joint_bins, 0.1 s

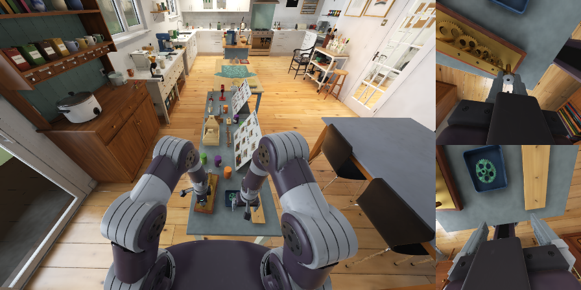R joints -12 16 40 115 1 8 11, 323 -131 134, 0 0 -100, 0 -100 0, 94. L joints -19 28 40 98 -1 15 -62, 377 82 102, 0 1 -100, -99 -14 0, 24. Torso joints 807. Base. Camera 25 0 867, 72 0 -70, 0 -100 0

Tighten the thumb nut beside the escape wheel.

128 128 128 128 128 128 128 254 128 128 128 128 128 128 125 39 128 128 128 128
